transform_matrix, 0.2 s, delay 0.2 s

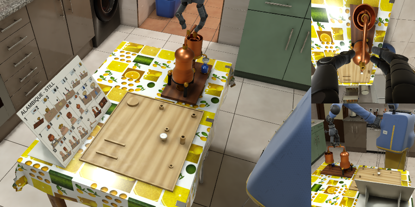R 795 -278 339, -9 7 -99, -91 -41 5, 44, tips 0 -34 177, 15 33 178, -15 32 178. Base. Camera -27 792 1046, 52 -53 -67, -71 -71 0
matrix: 0.404 -0.910 -0.091 0.795 -0.909 -0.411 0.072 -0.278 -0.103 0.053 -0.993 0.339; gripper: 0.044; thumb: 0.000 -0.034 0.177; index: 0.015 0.033 0.178; middle: -0.015 0.032 0.178
base: 0.000 0.000 0.000

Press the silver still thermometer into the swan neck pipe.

matrix: 0.364 -0.927 -0.089 0.783 -0.926 -0.371 0.069 -0.265 -0.097 0.058 -0.994 0.382; gripper: 0.045; middle: -0.015 0.033 0.178
